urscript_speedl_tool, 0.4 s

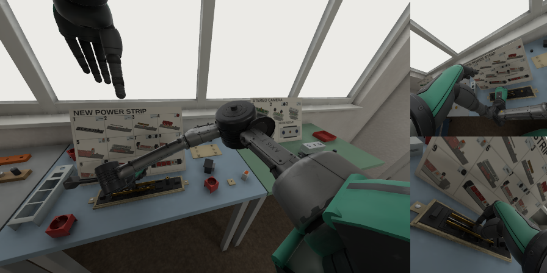R -235 467 335, 1 100 10, -21 -9 97, 0, tips 15 41 124, 16 53 126, 7 44 66, -10 41 59, -22 41 53. L -180 83 298, 0 100 0, 57 0 -82, 96, tips 15 12 123, 21 -106 124, 4 -106 125, -13 -107 122, -28 -104 102. Base. Camera 508, 5 55 83, 100 -9 0

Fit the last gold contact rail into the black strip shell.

speedl(in_tool([0.006, 0.000, 0.000, 0.01, -0.02, 0.00]), a=5) # right
rq_move(255) # right
set_thumb([-0.001, -0.005, 0.001]) # right
set_index([0.000, 0.004, 0.002]) # right
set_middle([0.000, 0.000, 0.000]) # right
set_ring([0.000, 0.000, 0.000]) # right
set_little([0.000, 0.000, 0.000]) # right
speedl(in_tool([0.000, 0.000, 0.000, 0.00, 0.00, 0.00]), a=5) # left
rq_move(0) # left
set_thumb([0.000, 0.000, 0.000]) # left
set_index([0.000, 0.000, 0.000]) # left
set_middle([0.000, 0.000, 0.000]) # left
set_ring([0.000, 0.000, 0.000]) # left
set_little([0.000, 0.000, 0.000]) # left
set_base([0.000, 0.000, 0.000])
